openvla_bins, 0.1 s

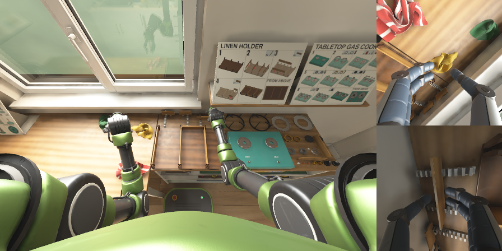R 175 -71 1022, 0 22 98, -1 97 -22, 27, tips 0 -24 146, 12 20 147, -12 20 147. L -363 19 737, -17 34 93, -61 -77 17, 32, tips 0 31 146, 12 -18 147, -12 -18 146. Base. Head 0 58. Camera 1678, 0 -53 -85

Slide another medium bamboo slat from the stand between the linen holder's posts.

128 130 131 128 128 128 55 128 128 128 128 128 128 128 128 128 128 128 128 128 128 128 64 128 128 128 128 128 128 128 128 128 128 128 128 128 128
